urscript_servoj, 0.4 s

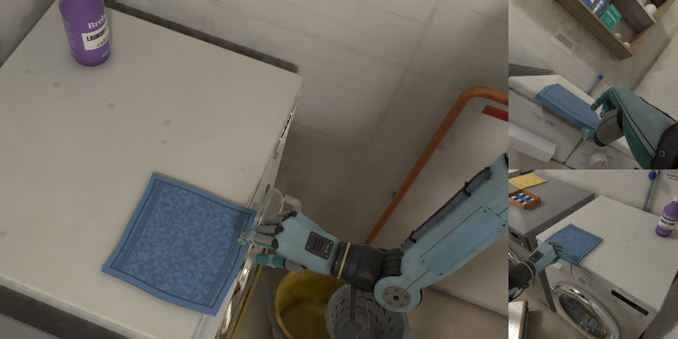R joints 40 60 29 137 -60 -67 -23, 696 38 881, 51 51 -69, 49 49 72, 25, tips 15 18 124, 16 73 126, 6 44 74, -10 41 66, -21 39 60. Torso joints 641. Camera 391 271 1754, 43 -29 -85, -41 -90 10
servoj([0.7023, 1.0412, 0.4980, 2.3993, -1.0541, -1.1669, -0.4094])
rq_move(187)
set_thumb([0.015, 0.018, 0.124])
set_index([0.016, 0.073, 0.126])
set_middle([0.006, 0.044, 0.074])
set_ring([-0.010, 0.041, 0.066])
set_little([-0.021, 0.039, 0.060])
set_torso([0.641])

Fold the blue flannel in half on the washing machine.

servoj([0.7303, 1.2754, 0.4887, 2.2773, -1.2466, -1.3585, -0.4789])
rq_move(194)
set_thumb([0.015, 0.020, 0.124])
set_index([0.016, 0.074, 0.126])
set_middle([0.007, 0.044, 0.074])
set_ring([-0.010, 0.040, 0.066])
set_little([-0.021, 0.039, 0.059])
